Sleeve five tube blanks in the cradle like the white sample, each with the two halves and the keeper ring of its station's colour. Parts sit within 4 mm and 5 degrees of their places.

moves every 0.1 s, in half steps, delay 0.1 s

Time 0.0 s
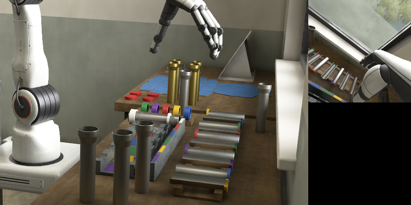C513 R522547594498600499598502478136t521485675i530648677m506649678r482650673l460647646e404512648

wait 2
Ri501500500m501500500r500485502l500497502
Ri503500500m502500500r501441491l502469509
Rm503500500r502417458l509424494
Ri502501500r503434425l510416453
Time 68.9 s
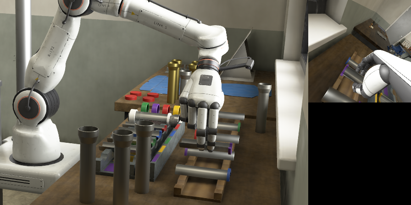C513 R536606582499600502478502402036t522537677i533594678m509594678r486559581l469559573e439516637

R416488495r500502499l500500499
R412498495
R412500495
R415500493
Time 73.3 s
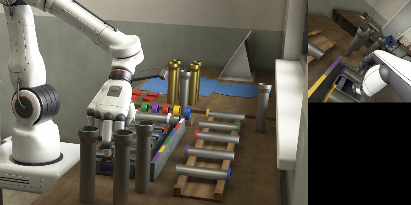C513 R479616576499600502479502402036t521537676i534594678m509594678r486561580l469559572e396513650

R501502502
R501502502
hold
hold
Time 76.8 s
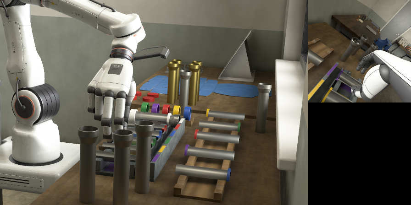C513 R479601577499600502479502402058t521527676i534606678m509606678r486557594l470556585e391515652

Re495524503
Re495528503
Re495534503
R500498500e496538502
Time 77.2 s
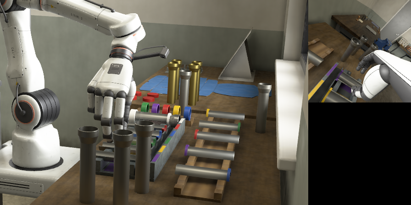C513 R479601577499600502479502402058t521527676i534606678m509606678r486557594l470556585e390521653

Re496540502
Re496542502
Re498542501
Re498542501
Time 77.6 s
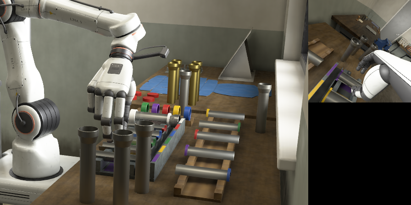C513 R479601577499600502479502402058t521527676i534606678m509606678r486557594l470556585e389531653

Re500540500
Re500538500
Re502536499
Re502534499
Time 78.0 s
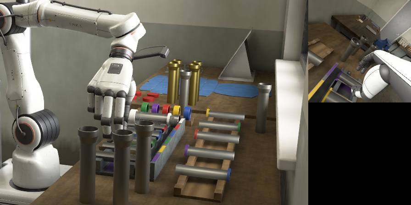C513 R479601577499600502479502402058t521527676i534606678m509606678r486557594l470556585e389539654

R500502500e502528499
Re502522499
Re502516499
hold
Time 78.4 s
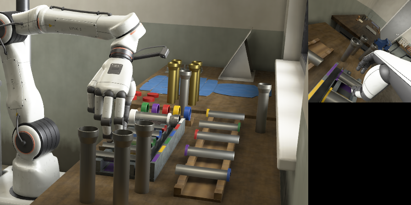C513 R479601577499600502479502402058t521527676i534606678m509606678r486557594l470556585e389544653

hold
hold
hold
hold
R502500499499504498500
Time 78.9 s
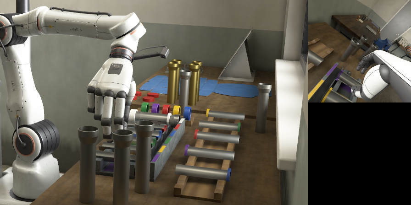C513 R479601577499600502479502402058t521527676i534606678m509606678r486557594l470556585e389545653

R505498497497510495500
R506496495498518492500
R506496495498524490500
R508496494495526489500
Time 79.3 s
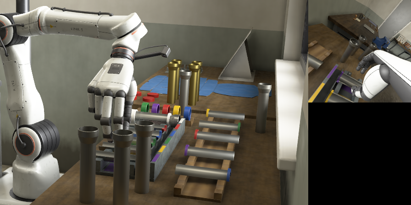C513 R481601576503600501469502405058t521527676i534606678m509606678r486557594l470556585e391544652

R511492495494528487500
R511492495494530487500
R514492496492530488500
R513492494492530488500
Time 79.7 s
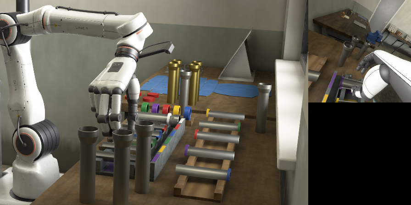C513 R483599575513599494449501414058t521527676i534606678m509606678r486557594l470556585e394543650

R513494494491528486500
R511496495489526485500
R507498497484526485500
R506500495484524485500
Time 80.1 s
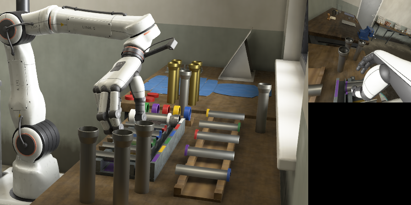C513 R486598573521596482432501427058t521527676i534606678m509606678r486557594l470556585e397542648

R506500495482522484500
R505502491480522485500
R505504491480520485500
R505506491477518484500
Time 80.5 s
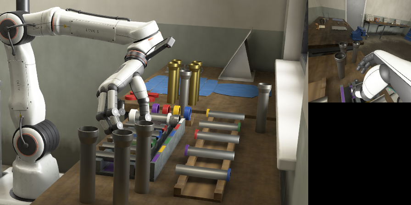C513 R488598571527589464420500440058t521527676i534606678m509606678r486557594l470556585e397542647

R506506493475516485500
R504508494475516485500
R503508492475514485500
R504510489474514486500
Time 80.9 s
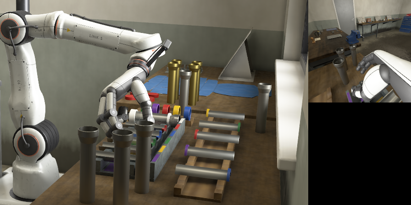C513 R489599568532577445413500450058t521527676i534606678m509606678r486557594l470556585e398542646

R503510488472514487500
R502512486473514488500
R504512485473514488500
R508516479475512489500
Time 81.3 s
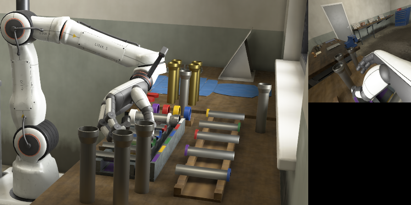C513 R490600564532560426408499460058t521527676i534606678m509606678r486557594l470556585e404541644

R512520473479510492500
R510522469488506497500
R507518472
R504510485
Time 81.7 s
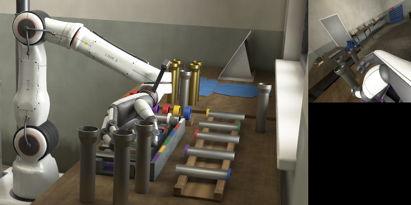C513 R493604558529548417406499466058t521527676i534606678m509606678r486557594l470556585e412541643

hold
R498500501
hold
hold
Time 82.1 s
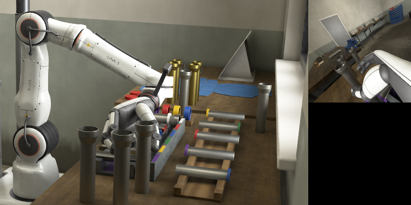C513 R493605557529549418406499466058t521527676i534606678m509606678r486557594l470556585e412541643

hold
R501498493
R502500486
R504502480
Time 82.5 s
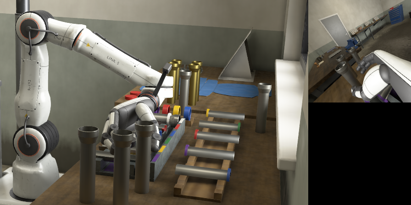C513 R493605555529549418406499466058t521527676i534606678m509606678r486557594l470556585e413541643

R507502477
R508500474499500498500
R510500473
R508502479
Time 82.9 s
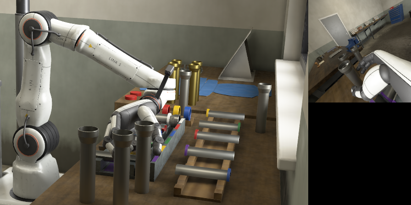C513 R495606550530548418406499466058t521527676i534606678m509606678r486557594l470556585e416541642

R504502485
R501500493500500500500
hold
hold
